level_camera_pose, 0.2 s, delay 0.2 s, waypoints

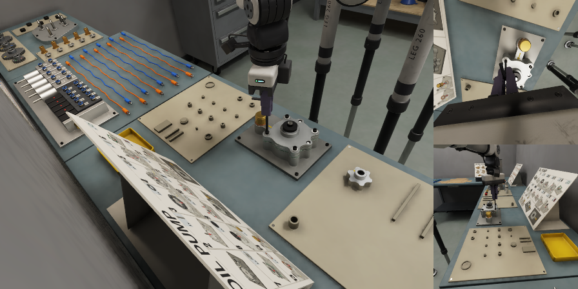R 62 398 492, 0 100 0, 35 0 94, 4. Base. Camera 527, -9 71 70, 99 13 0
R515600373500600500535500594004 B500500500

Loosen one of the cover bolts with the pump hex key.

R515600373500600500534500594000 B499500500
